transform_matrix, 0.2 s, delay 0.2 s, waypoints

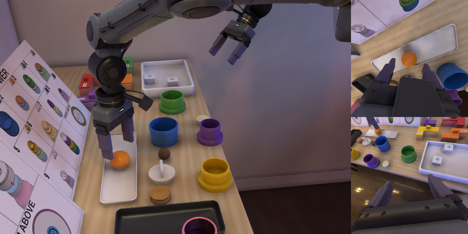R 404 -142 147, 44 55 -71, 78 -63 0, 94. L 550 347 69, 0 0 -100, -16 -99 0, 74. Base. Camera 156 955 557, 31 -81 -50, -94 -35 -3
right matrix: 0.449 0.775 0.444 0.404 0.548 -0.631 0.548 -0.142 0.706 -0.002 -0.709 0.147; gripper: 0.094
left matrix: 0.987 -0.161 -0.002 0.550 -0.161 -0.987 -0.002 0.347 -0.002 0.002 -1.000 0.069; gripper: 0.074
base: 0.000 0.000 0.000

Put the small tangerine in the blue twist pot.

right matrix: 0.451 0.774 0.443 0.404 0.546 -0.633 0.549 -0.142 0.705 -0.005 -0.709 0.147
left matrix: 0.988 -0.157 0.000 0.551 -0.157 -0.988 -0.002 0.349 0.000 0.002 -1.000 0.034; gripper: 0.068
base: 0.000 0.001 0.001
